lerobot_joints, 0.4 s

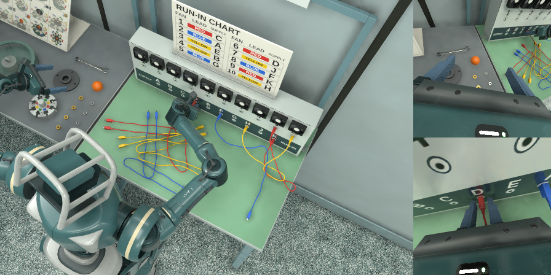R joints 90 21 -104 83 -135 60 80, 651 -72 57, 72 0 -70, 1 -100 0, 24. L joints 79 111 -74 120 -60 39 -28, 415 413 211, 75 -39 -53, -46 -89 0, 110. Torso joints 354. Base. Camera -129 -476 1593, 39 16 -90, 47 -88 4
{"right_j1.pos": 89.8, "right_j2.pos": 20.6, "right_j3.pos": -103.8, "right_j4.pos": 82.8, "right_j5.pos": -135.2, "right_j6.pos": 60.2, "right_j7.pos": 79.9, "right_grip.pos": 22, "left_j1.pos": 78.9, "left_j2.pos": 110.8, "left_j3.pos": -73.6, "left_j4.pos": 120.0, "left_j5.pos": -60.0, "left_j6.pos": 39.0, "left_j7.pos": -28.0, "left_grip.pos": 100, "t1.pos": 354.1, "forward.pos": 0.0, "left.pos": 0.0, "turn_left.pos": 0.0}

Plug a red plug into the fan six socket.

{"right_j1.pos": 92.0, "right_j2.pos": 23.0, "right_j3.pos": -102.9, "right_j4.pos": 89.6, "right_j5.pos": -134.4, "right_j6.pos": 63.9, "right_j7.pos": 80.9, "right_grip.pos": 22, "left_j1.pos": 78.9, "left_j2.pos": 110.9, "left_j3.pos": -73.6, "left_j4.pos": 120.1, "left_j5.pos": -60.0, "left_j6.pos": 39.0, "left_j7.pos": -28.0, "left_grip.pos": 100, "t1.pos": 354.1, "forward.pos": 0.1, "left.pos": 0.0, "turn_left.pos": 0.0}
